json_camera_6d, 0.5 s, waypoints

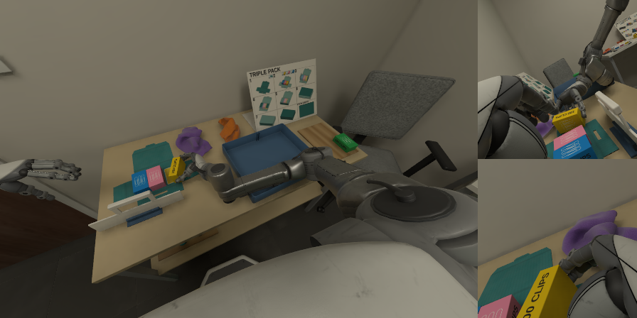R -248 42 669, -85 37 37, -6 -78 63, 89, tips 10 -1 135, 26 104 136, 7 104 136, -11 47 60. L -549 88 490, 51 49 71, -77 62 13, 104, tips 9 10 133, 25 -112 135, 6 -112 136, -11 -113 131. Base. Camera 588, 0 -63 -77
{"right": {"position": [-0.248, 0.042, 0.669], "rotation": [-0.520, -0.512, -0.683, -0.058, -0.777, 0.627], "gripper": 0.089, "thumb": [0.010, -0.001, 0.135], "index": [0.026, 0.104, 0.136], "middle": [0.007, 0.104, 0.136], "ring": [-0.011, 0.047, 0.060]}, "left": {"position": [-0.549, 0.088, 0.490], "rotation": [0.375, 0.611, -0.697, -0.773, 0.622, 0.129], "gripper": 0.104, "thumb": [0.009, 0.010, 0.133], "index": [0.025, -0.112, 0.135], "middle": [0.006, -0.112, 0.136], "ring": [-0.011, -0.113, 0.131]}, "base": [0.000, 0.000, 0.000]}

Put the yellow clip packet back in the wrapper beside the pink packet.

{"right": {"position": [-0.248, 0.044, 0.671], "rotation": [-0.523, -0.515, -0.679, -0.058, -0.774, 0.631], "gripper": 0.074, "thumb": [0.004, 0.028, 0.135], "index": [0.026, 0.090, 0.138], "middle": [0.007, 0.091, 0.135], "ring": [-0.011, 0.047, 0.060]}, "left": {"position": [-0.549, 0.087, 0.491], "rotation": [0.375, 0.611, -0.697, -0.773, 0.621, 0.129], "gripper": 0.104, "thumb": [0.009, 0.010, 0.133], "index": [0.025, -0.112, 0.135], "middle": [0.006, -0.112, 0.135], "ring": [-0.011, -0.113, 0.131]}, "base": [0.000, 0.000, 0.001]}
